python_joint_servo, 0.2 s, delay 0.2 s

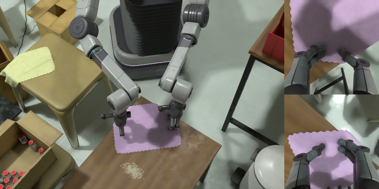R joints 82 23 -58 61 53 -86 -148, 809 -258 468, 1 0 -100, -100 3 -1, 32, tips 0 -25 145, 12 24 147, -12 24 147. L joints 81 -17 -32 36 21 -78 33, 815 -33 470, 9 -18 -98, -100 -3 -9, 32, tips 0 25 146, 12 -24 147, -12 -24 147. Torso joints 21. Camera 1572 -267 1925, -54 7 -84, 15 99 -1
right.servo_j([1.432, 0.395, -1.013, 1.070, 0.923, -1.498, -2.580])
right.gripper.move(0.032)
right.move_thumb(0.000, -0.025, 0.145)
right.move_index(0.012, 0.024, 0.147)
right.move_middle(-0.012, 0.024, 0.147)
left.servo_j([1.407, -0.292, -0.552, 0.629, 0.373, -1.360, 0.570])
left.gripper.move(0.032)
left.move_thumb(0.000, 0.025, 0.146)
left.move_index(0.012, -0.024, 0.147)
left.move_middle(-0.012, -0.024, 0.147)
torso.move(0.021)

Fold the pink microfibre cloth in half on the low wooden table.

right.servo_j([1.431, 0.393, -1.014, 1.064, 0.922, -1.492, -2.583])
right.gripper.move(0.022)
right.move_thumb(0.000, -0.020, 0.145)
right.move_index(0.012, 0.020, 0.147)
right.move_middle(-0.012, 0.020, 0.146)
left.servo_j([1.407, -0.292, -0.554, 0.626, 0.371, -1.351, 0.569])
left.gripper.move(0.023)
left.move_thumb(0.000, 0.020, 0.146)
left.move_index(0.012, -0.019, 0.147)
left.move_middle(-0.012, -0.019, 0.147)
